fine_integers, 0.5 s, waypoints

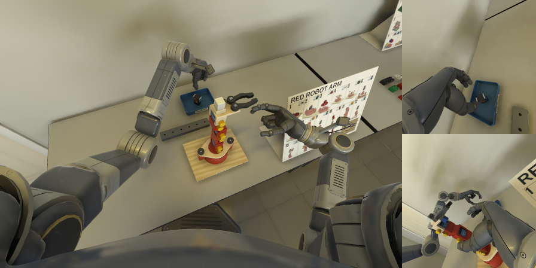R 403 -175 985, -20 98 1, 98 20 0, 74, tips 15 2 125, 23 91 126, 7 92 126, -10 40 66, -21 39 60. L 649 25 904, 1 -1 -100, -90 44 -2, 45, tips 15 -17 124, 23 -77 125, 6 -76 125, -10 -40 66, -21 -39 60. Base. Head 2 61. Camera 99 1 1440, 48 2 -88, 3 -100 0
40265,-17521,98479,-10519,-12916,-10615,7424,1479,226,12462,2344,9137,12568,670,9163,12583,-961,4040,6611,-2145,3874,5958,64862,2541,90417,-16555,26630,-230,4453,1534,-1699,12425,2342,-7663,12537,648,-7641,12533,-971,-4004,6613,-2131,-3869,5973,0,0,0,341,10638

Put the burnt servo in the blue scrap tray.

40298,-17520,98465,-10525,-12915,-10613,7447,1483,208,12501,2338,9131,12571,666,9182,12584,-963,4043,6615,-2127,3867,5959,64080,2214,92535,-16564,26680,-176,4434,1545,-1705,12426,2336,-7596,12534,644,-7645,12529,-981,-4045,6555,-2111,-3871,5977,16,11,5,343,10637
